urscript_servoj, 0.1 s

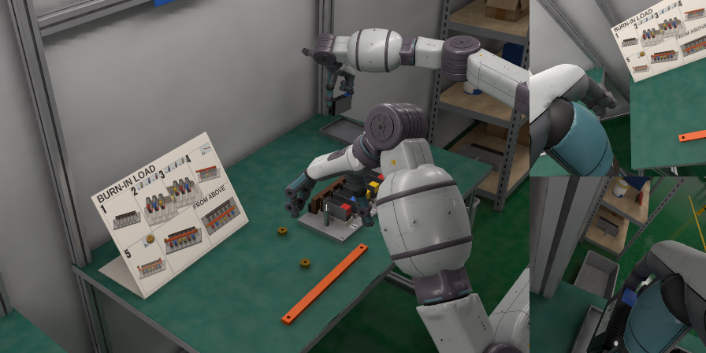R joints 124 47 -100 50 67 -102 118, 846 -659 117, 4 5 -100, -47 -88 -6, 59, tips 21 4 153, 21 111 155, 9 55 78. L joints 92 71 -14 119 81 -109 34, 566 437 418, 0 0 -100, -100 0 0, 119, tips 21 14 152, 30 -130 154, 6 -130 154. Torso joints 403. Base. Camera 289 1453 1176, 32 -78 -54, -93 -36 -3
servoj([2.1583, 0.8210, -1.7468, 0.8660, 1.1682, -1.7839, 2.0592]) # right
rq_move(129) # right
set_thumb([0.021, 0.004, 0.153]) # right
set_index([0.021, 0.111, 0.155]) # right
set_middle([0.009, 0.055, 0.078]) # right
servoj([1.6024, 1.2437, -0.2383, 2.0747, 1.4083, -1.9000, 0.5867]) # left
rq_move(0) # left
set_thumb([0.021, 0.014, 0.152]) # left
set_index([0.030, -0.130, 0.154]) # left
set_middle([0.006, -0.130, 0.154]) # left
set_torso([0.403])
set_base([0.000, 0.000, 0.0000])

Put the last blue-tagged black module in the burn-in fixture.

servoj([2.1735, 0.8191, -1.7420, 0.8616, 1.1641, -1.8036, 2.0466]) # right
rq_move(161) # right
set_thumb([0.021, 0.022, 0.154]) # right
set_index([0.022, 0.093, 0.155]) # right
servoj([1.6027, 1.2432, -0.2389, 2.0750, 1.4074, -1.9001, 0.5870]) # left
set_base([0.000, 0.000, -0.0003])
